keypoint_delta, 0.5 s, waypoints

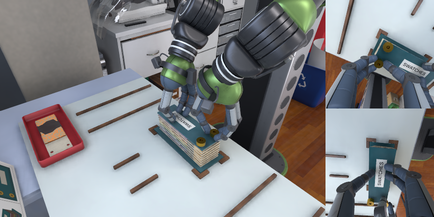R 26 351 449, 0 100 0, 69 0 72, 20, tips 0 -19 145, 12 18 147, -12 18 146. L 105 350 382, 1 100 -1, -84 2 54, 12, tips 0 15 145, 12 -14 147, -12 -14 146. Base. Camera 446, -2 60 80, 100 3 0

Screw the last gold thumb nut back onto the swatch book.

R499503501499499497505499503t500500501i500504501m500500501 L502500501520499502478500497t500497499i500503499m500502499 B500500500
